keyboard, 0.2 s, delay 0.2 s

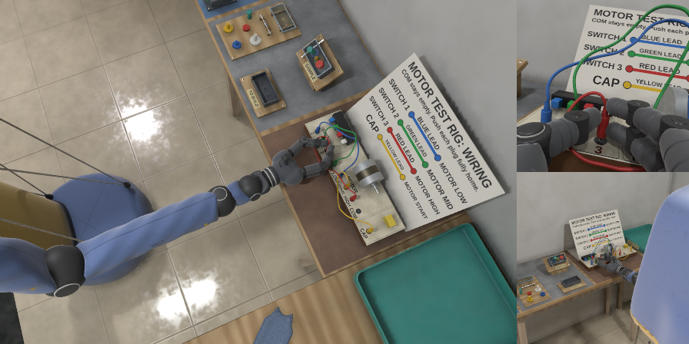R 203 1015 383, 87 4 49, 49 -9 -87, 4, tips 0 -13 177, 15 13 176, -15 14 177. Base. Camera 1081, 0 96 29, 100 0 0

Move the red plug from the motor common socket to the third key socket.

> f4 x4
